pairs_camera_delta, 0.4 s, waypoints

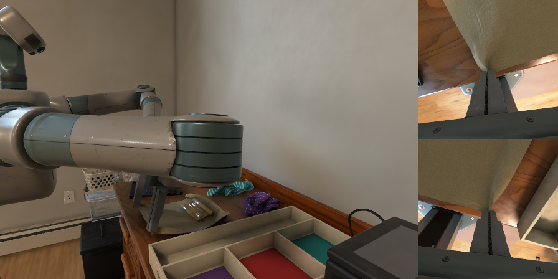R -162 248 689, -22 97 5, 60 17 -78, 2. L -255 217 847, -23 97 5, 36 13 -92, 2. Base. Camera 423, 2 -98 -18

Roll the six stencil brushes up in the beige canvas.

R: position x=-8 y=+28 z=-1 rotation rx=-1.0 ry=+4.7 rz=+0.3 grip=+1 | L: position x=-8 y=+28 z=+2 rotation rx=+0.9 ry=-4.9 rz=-0.3 grip=+2
